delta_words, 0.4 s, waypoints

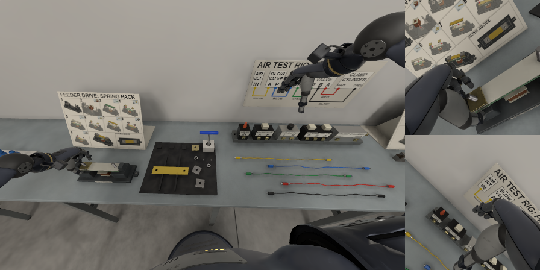R 301 263 399, 0 100 0, -18 0 98, 96, tips 15 -12 123, 21 106 124, 4 106 125, -13 107 122, -28 104 102. L -529 542 304, -1 100 3, -3 3 -100, 33, tips 15 -14 124, 15 -79 126, 7 -44 74, -10 -40 66, -22 -39 59. Base. Camera 620, 0 75 66, 100 0 0

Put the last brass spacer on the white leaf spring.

Rt500500500 L right 16 up 23 away 5 close 1t500500500i500500500m500501499r500500500l500500500 B500500500
